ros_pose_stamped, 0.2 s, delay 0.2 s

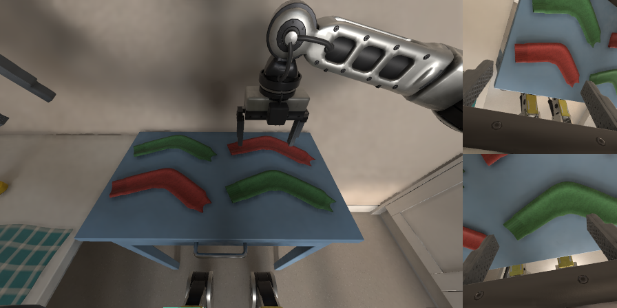R 395 -80 299, 0 0 -100, 0 -100 0, 110. L 368 381 405, 20 -30 -93, 14 -93 33, 110. Base. Head 0 48. Camera 119 1 555, 67 0 -74, 1 -100 0
right_pose: {position: {x: 0.3954, y: -0.0800, z: 0.2993}, orientation: {x: -1.000, y: 0.000, z: 0.000, w: 0.000}}
right_gripper: {position: 0.1100}
left_pose: {position: {x: 0.3683, y: 0.3812, z: 0.4047}, orientation: {x: 0.979, y: 0.087, z: 0.087, w: 0.162}}
left_gripper: {position: 0.1100}
base: {forward: 0.0000, left: 0.0000, turn_left: 0.000}
head: {pan: 0.006, tilt: 0.836}

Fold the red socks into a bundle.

right_pose: {position: {x: 0.3957, y: -0.0800, z: 0.2994}, orientation: {x: -1.000, y: 0.000, z: 0.000, w: 0.000}}
left_pose: {position: {x: 0.3690, y: 0.3573, z: 0.3986}, orientation: {x: 0.956, y: 0.040, z: 0.115, w: 0.266}}
head: {pan: 0.007, tilt: 0.836}
